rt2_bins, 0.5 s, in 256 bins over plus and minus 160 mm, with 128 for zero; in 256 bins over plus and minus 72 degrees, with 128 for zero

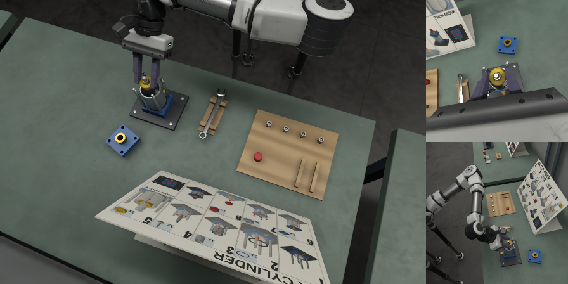R 688 -226 150, 63 0 -78, 0 -100 0, 34. Base. Camera 970 97 747, -29 -16 -94, -35 94 -5

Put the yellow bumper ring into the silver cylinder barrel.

0 128 128 112 128 128 128 190 128 128 128
